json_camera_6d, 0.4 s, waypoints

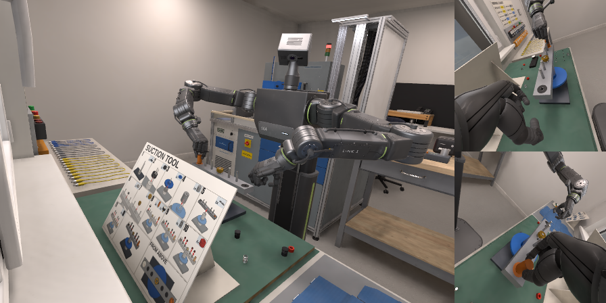R -112 18 968, -7 96 27, 75 23 -62, 6, tips 8 26 104, 14 52 106, 5 38 52, -9 36 47, -18 35 43. L 112 108 733, -2 86 51, 97 14 -20, 17, tips 14 -19 90, 14 -60 92, 5 -37 62, -8 -34 55, -18 -33 50. Base. Camera 1273, 8 -96 -27
{"right": {"position": [-0.112, 0.018, 0.968], "rotation": [0.660, -0.155, 0.735, 0.748, 0.232, -0.622], "gripper": 0.006, "thumb": [0.008, 0.026, 0.104], "index": [0.014, 0.052, 0.106], "middle": [0.005, 0.038, 0.052], "ring": [-0.009, 0.036, 0.047], "little": [-0.018, 0.035, 0.043]}, "left": {"position": [0.112, 0.108, 0.733], "rotation": [0.241, -0.489, 0.838, 0.970, 0.140, -0.197], "gripper": 0.017, "thumb": [0.014, -0.019, 0.090], "index": [0.014, -0.060, 0.092], "middle": [0.005, -0.037, 0.062], "ring": [-0.008, -0.034, 0.055], "little": [-0.018, -0.033, 0.050]}, "base": [0.000, 0.000, 0.000]}

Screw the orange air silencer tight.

{"right": {"position": [-0.113, 0.018, 0.967], "rotation": [0.663, -0.151, 0.733, 0.745, 0.233, -0.625], "gripper": 0.012, "thumb": [0.007, 0.022, 0.104], "index": [0.014, 0.056, 0.106], "middle": [0.005, 0.037, 0.053], "ring": [-0.009, 0.035, 0.047], "little": [-0.018, 0.035, 0.043]}, "left": {"position": [0.112, 0.107, 0.733], "rotation": [0.241, -0.489, 0.838, 0.970, 0.140, -0.197], "gripper": 0.017, "thumb": [0.013, -0.019, 0.091], "index": [0.014, -0.060, 0.092], "middle": [0.005, -0.037, 0.062], "ring": [-0.008, -0.034, 0.055], "little": [-0.018, -0.033, 0.050]}, "base": [0.000, 0.000, 0.000]}
